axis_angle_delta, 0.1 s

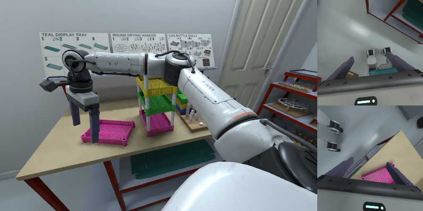R 569 -155 218, 8 19 -98, 99 6 9, 128. L 281 117 232, 0 0 -100, 0 -100 0, 128. Base. Head -51 30. Camera 128 -70 529, 55 -67 -50, -77 -63 0

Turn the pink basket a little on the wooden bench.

right position: 3.5 -2.6 -2.3; rotation: 0.12 0.04 -0.99 22.5
left position: 0.0 0.0 0.0
base: 0.0 0.0 0.0
